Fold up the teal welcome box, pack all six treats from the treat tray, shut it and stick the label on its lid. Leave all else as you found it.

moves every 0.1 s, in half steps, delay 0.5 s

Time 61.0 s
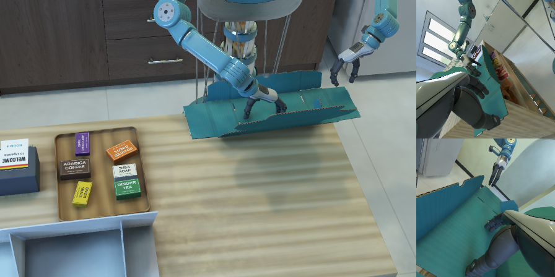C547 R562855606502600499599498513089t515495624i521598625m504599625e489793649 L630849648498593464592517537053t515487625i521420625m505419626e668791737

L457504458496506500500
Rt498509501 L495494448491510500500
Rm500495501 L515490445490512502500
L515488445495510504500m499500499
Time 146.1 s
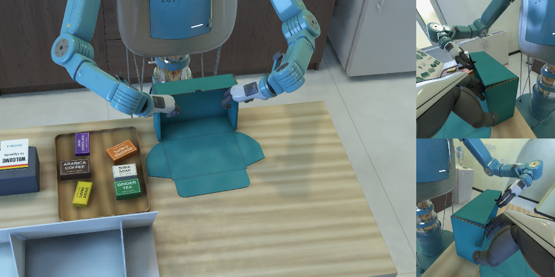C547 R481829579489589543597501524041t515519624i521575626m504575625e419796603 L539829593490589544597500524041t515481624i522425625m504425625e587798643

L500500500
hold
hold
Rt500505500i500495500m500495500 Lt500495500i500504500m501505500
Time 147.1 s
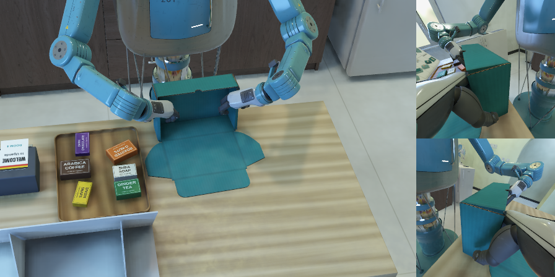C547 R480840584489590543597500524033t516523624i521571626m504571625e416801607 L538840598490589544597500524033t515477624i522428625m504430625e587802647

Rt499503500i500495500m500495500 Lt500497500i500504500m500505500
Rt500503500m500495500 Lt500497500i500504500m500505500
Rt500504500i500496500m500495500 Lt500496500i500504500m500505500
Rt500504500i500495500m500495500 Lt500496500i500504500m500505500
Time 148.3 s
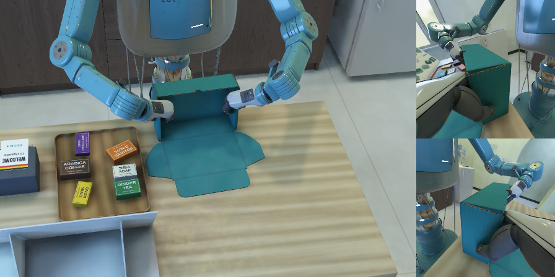C547 R480840584489590543597500524007t515533624i521555626m504555626e416801607 L538839598490589544597500524009t516466624i522442625m504442625e587802647

Rt505538480i497474486m501486493 Lt505463479i498525486m501513493
Li498526486m501514493
hold
hold
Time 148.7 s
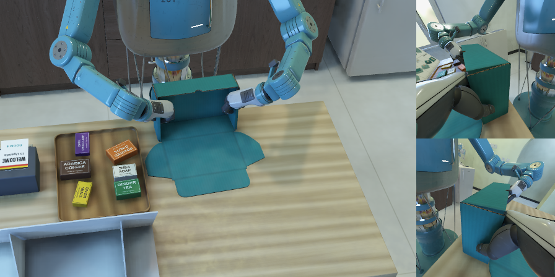C547 R480840584489590543597500524003t515535624i522553625m504554625e416801607 L538839598490589544597500524005t515463624i521443625m504443625e587802647

R500488504497500499500 L500486504497500499500
R499476507493500499500 L499474507492500497500
R498466505488500497500t505539478 L502464504488502497500
R498466501483500496500 L504464498483502496500
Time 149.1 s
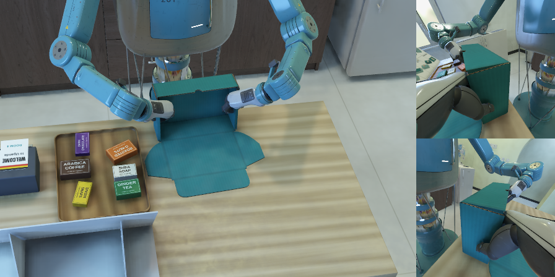C547 R480840584489590543597500524003t516535624i521553625m509553625e416801607 L538840598489589544597500524003t516462624i521444625m506444624e587802647

R500474496476500495500 L505472496476500495500
R502484495471498493500t506538479m496486492 L505484496471500493500
R503490497466498493500 L507490497466500491500
R504492498464500492500 L507494497463500490500
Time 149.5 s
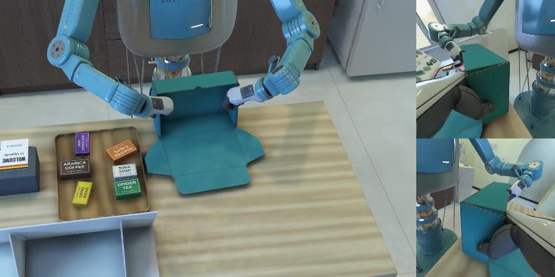C547 R480836585491592539597500523003t516535624i521553625m509553625e414800608 L538835599491592539597499524003t516462624i521444625m507444625e590801649

R505494498461500491500 L507496497463500490500
R505496498460500489500 L505496498463500490500
R505500496461500491500 L505498498461500491500
R503504497461500491500 L505502498461502491500
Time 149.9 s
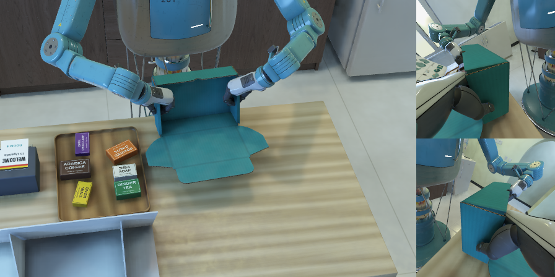C547 R481832583495598519597500524003t516535624i522553625m509553625e408800610 L539831597495598520597500524003t516462623i522444625m507443625e594801653

R503506497461500491500m496485491 L505506498461502491500
R502506495461500491500 L505508496460500489500
R505508496461500491500 L505510496460500489500
R505512496461500491500t507538478m498486492 L507512495461500491500t506464480i498525487m498515493
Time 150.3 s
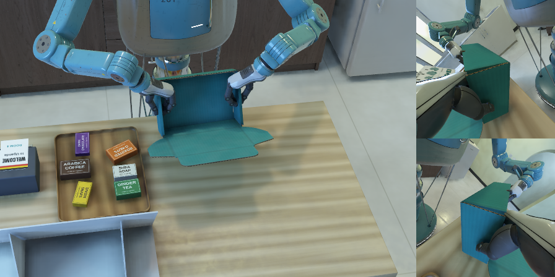C547 R483831581502599488597501523003t516535624i522553625m509553625e402801614 L541830595503599488597500524003t516462623i522444625m507443625e598802660

R505516496461500491500 L506516493461500491500
R505518496461500491500 L506518493463500490500
R504526494461500491500m496485491 L506524493463500490500
R505532491461500491500 L507530490461500491500
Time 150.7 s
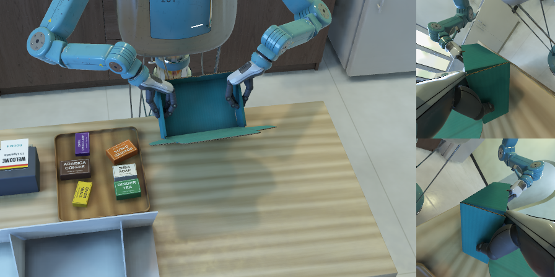C547 R484832580508593464597500523003t516535624i521553625m506553625e396804621 L542831593509593464597500524003t516462623i522444625m507443625e601804669

R504536489464500492500 L509534490464500492500
R506536489466500493500m499487493 L509536490468500492500
R505534491471500493500 L507534490473500492500
R506532493478502494500 L505530491478498494500
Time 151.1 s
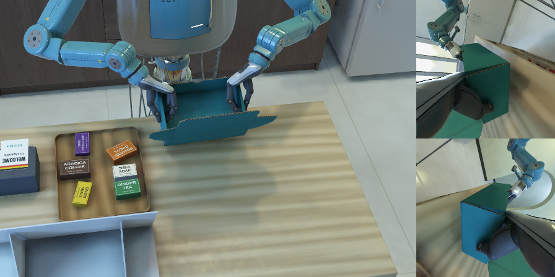C547 R485835577514579440597500523003t517535624i522553625m508553625e392807630 L543835591514579440597500523003t515462624i520444625m504444625e602807679

R504526494486502497500t507538479m501488494 L501526493483498496500
R503520497490500498500 L499522494
L497514497496500500500
R500504500m499486493 L497504499
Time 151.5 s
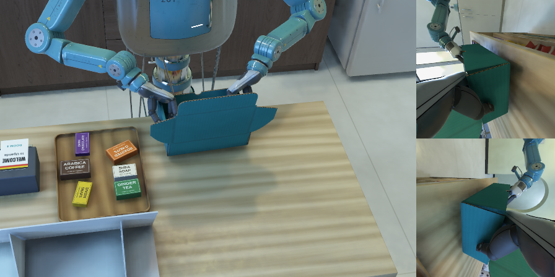C547 R486842575518561423597500523003t516535623i521553625m504553625e392812639 L545841588518561423597500523003t515462624i520444625m504444625e599810688

hold
hold
Ri497475487m501489494
Rt503521492i499487494m501494497 Lt503480492i500513495m501507497
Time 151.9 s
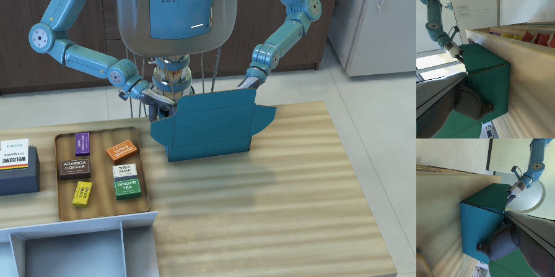C547 R487845574519554418597500523003t516535624i521553625m506553625e393814642 L545845586519554418597500523003t515462624i520445625m504444625e597812690

Rt501500500i499500500m501500500 Lt500499500i500501500m500501500
Rt500499500i499501500m500501500 Lt500501500i500499500m500499500
R500502500t500499500i499502500m500502500 Lt500501500i499498500m500498500
Rt500499499i500502499m500502499 Lt500501499i500498499m500498499
Rt500499499i500502499m500503499 Li500498500m500497500
Rt500494500i500511500m500510500 Lt501508499i500491500m500492500
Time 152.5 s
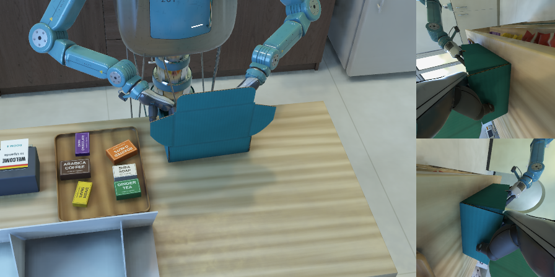C547 R487845574519554418597500523004t516534624i522553625m503553625e393814642 L545845587519554418597500523004t515463624i521445625m504444625e597812691

Rt500489501i500515501m500515501 Lt500513500i500486500m500487500
Rt500485501i500518501m500517501 Lt500517500i500482500m500483500
Rt500486500i500516500m501516500 Lt500512501i500488501
Rt500492500
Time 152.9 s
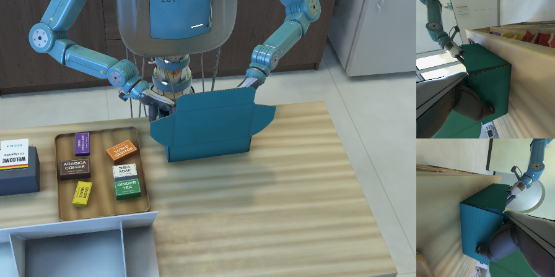C547 R487846574519554418597500523010t516531624i521556625m504556624e393814642 L545845587519554418597500523010t515466624i521442625m504441625e597812691

hold
hold
hold
hold
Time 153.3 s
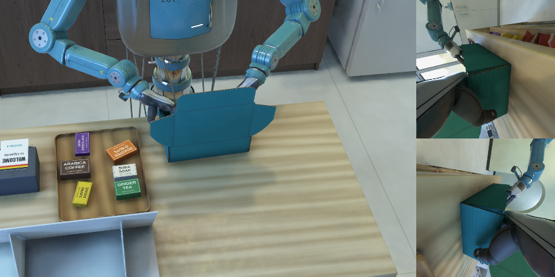C547 R487846574519554418597500523043t515517624i521575626m504575625e393814642 L545845587519554418597500523043t515482624i521424625m504424625e597812691

hold
R501464497512502501500t500495500i500505500m500505500 L501464497512500501500
R499430498522504506500 L502428495522500506500
R491416495530508504500e501478452 L511408495530502513500
R481424491533514501500 L521410502530502519500
R468446488533526494500 L536426508531500530500e550440480
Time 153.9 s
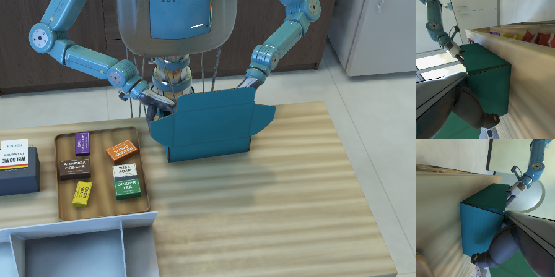C547 R487846574519554418597500523052t515513624i521580625m504580625e393814642 L545845587519554418597500523047t515485625i521422626m504422625e597812691

R460472483533536490500 L549448511531500541500e548442505
R454488481532542488500 L558462512529498546500
R451492478530544489500 L559464509527496547500
R451494478530544489500 L559466509528496549500
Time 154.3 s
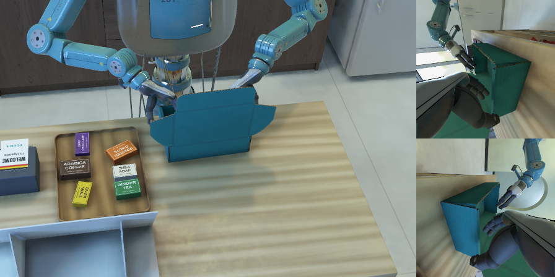C547 R486833573514567428598499518061t515509624i521585625m504585625e393810633 L546831586515568428597503523047t515485625i521422626m504422625e605803681

R454496479530544489500 L558466512528498549500
R456496480528542490500 L558468512527498547500
R456498480528542490500 L559470511527496547500
R454502479530544489500 L558474512529496546500
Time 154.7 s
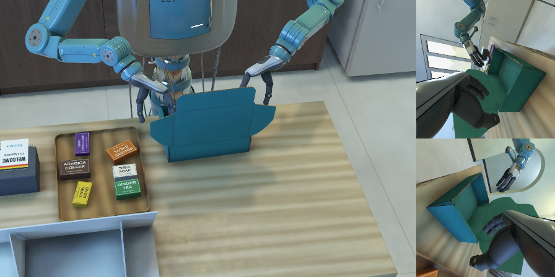C547 R475827570501584445599490487062t515509624i521585625m504585625e393810634 L557820590490584447592528527047t515485625i521422626m504422625e614792684

R451508478530544489500 L557474514527498547500
R459522481530542489500 L557472514527498547500
R468542486530540489500 L552474514526498543500
R480566489528534490500 L532484508517498528500
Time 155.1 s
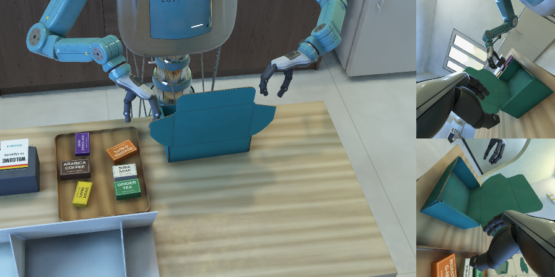C547 R466827567495593463590488459062t515509624i521585625m504585625e394810634 L567814592465585461580549536047t515485625i521422626m504422625e615790687

R492578491523528492500e528526518 L511494504507500510500
R498554495514516496500
L500500500
R500500500
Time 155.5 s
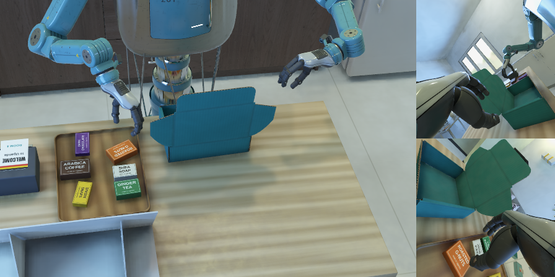C547 R456832564496599489569495428062t515509624i521585625m504585625e395812634 L579807596435573478557565550047t515485625i521422626m504422625e615791686

hold
hold
hold
R497518499500502500500
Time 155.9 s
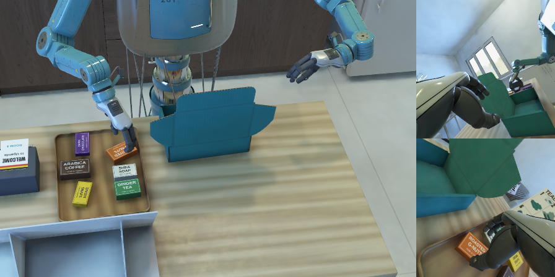C547 R455843563500600501559501419062t515509624i521585625m504585625e399815636 L581806597432571480554566552047t515485625i521422626m504422625e615791685

R493536499500504500500
R496544500
R501540502
R500530500
R500518500
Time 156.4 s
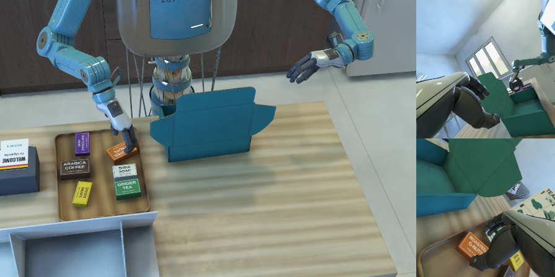C547 R455844563499600500559501419062t515509624i521585625m504585625e399815637 L581806597432571480554566552047t515485625i521422626m504422625e615791685

R500510500
R500504500
hold
hold
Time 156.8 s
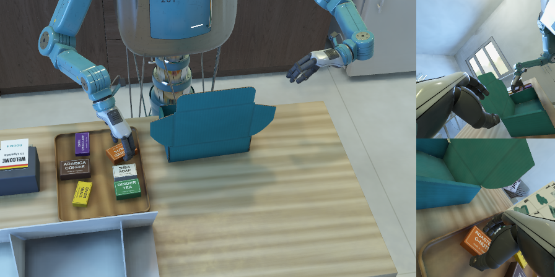C547 R455852563499600501558501418062t515509624i521585625m504585625e400817640 L581806597432571480554566552047t515485625i521422626m504422625e615791685

Rt500507500i500494500m500495500
Rt500512500i500489500m500489500
Rt500513500i500488500m500488500
Rt500511500i500488500m500488500
Rt500507499i500496500m500499500
Rt502524494i499487497m500495498
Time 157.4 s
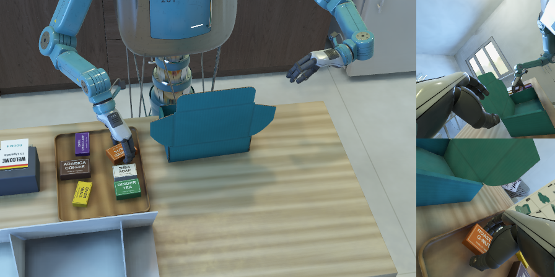C547 R455853563499600501558501418059t515510624i521584625m504584625e400817640 L581806597432571480554566552047t515485625i521422626m504422625e615791685

Rt503540487i499478493m500490496
Rt504542485i499474492m500487495
Rt504542484i500470491m500483495
hold
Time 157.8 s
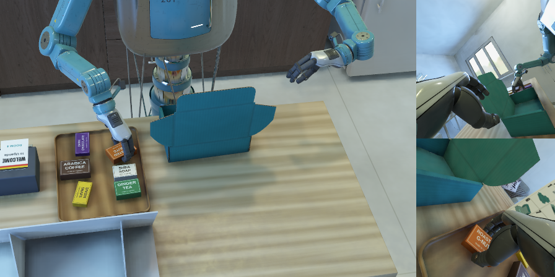C547 R455853563499600500558501418046t515515625i521575626m504575626e400817640 L581806597432571480554566552047t515485625i521422626m504422625e615791685

hold
hold
hold
R497458499
